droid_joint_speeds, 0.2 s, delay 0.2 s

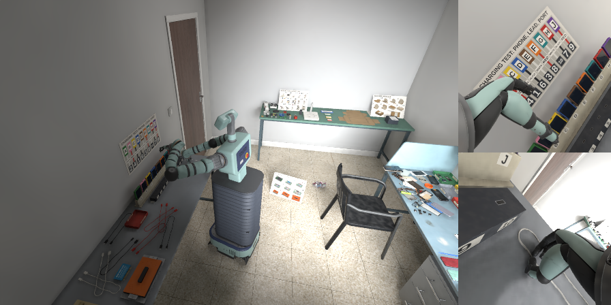R joints 67 7 -63 30 60 -101 146, 598 -149 777, 1 0 -100, 32 -95 0, 0, tips 14 31 90, 15 48 91, 5 37 62. L joints 68 81 -44 131 77 -91 97, 494 237 1147, 34 0 -94, -94 0 -34, 81, tips 13 10 103, 18 -89 104, 3 -89 105. Torso joints 276. Base. Camera -649 1323 2147, 39 -74 -55, -89 -46 -1

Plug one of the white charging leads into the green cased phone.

[-0.01, 0.00, 0.00, 0.01, -0.01, 0.00, 0.01, 1.00, 0.000, 0.007, 0.005, 0.001, -0.007, 0.001, 0.000, 0.000, 0.000, 0.00, 0.00, 0.00, 0.00, 0.00, 0.01, 0.00, 0.00, 0.000, 0.000, 0.000, 0.000, 0.000, 0.000, 0.000, 0.000, 0.000, 0.000, 0.000, 0.000, 0.00]
